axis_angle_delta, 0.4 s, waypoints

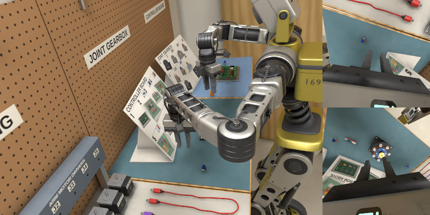R 307 77 213, 0 0 -100, -84 54 0, 36. L 310 360 132, 0 0 -100, 96 26 0, 24. Base. Camera -72 987 728, 50 -70 -50, -86 -49 -18

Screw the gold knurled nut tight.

done
